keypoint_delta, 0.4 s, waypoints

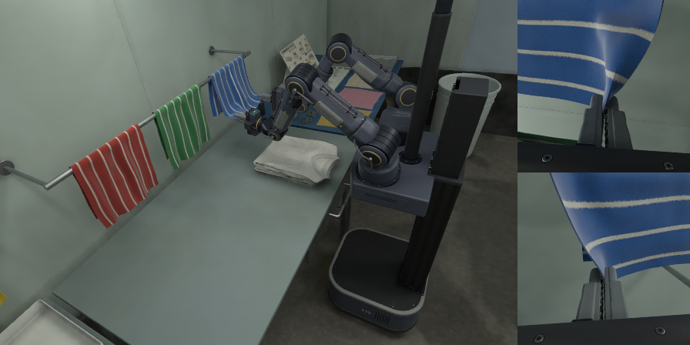R -68 669 1469, -92 -8 39, 8 -100 -3, 2. L -173 666 1280, -81 -7 59, -6 100 4, 3. Base. Camera 1772, -7 61 79, 99 11 0

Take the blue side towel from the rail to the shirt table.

R540395497509600457495611464 L521399464551604518531599530 B500500500
